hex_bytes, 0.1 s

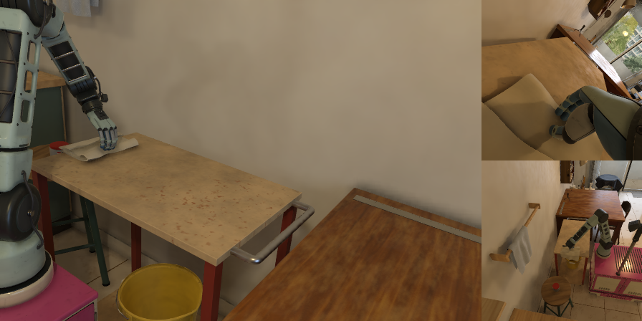R -393 486 1208, 0 100 0, 83 0 -56, 18, tips 13 24 104, 18 55 105, 3 54 105, -11 55 103, -23 57 92. Camera 1304, 4 38 92, 100 -10 0

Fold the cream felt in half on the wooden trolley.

7FE7887FC800800800BF6800800800800800800800800800800800800800800800
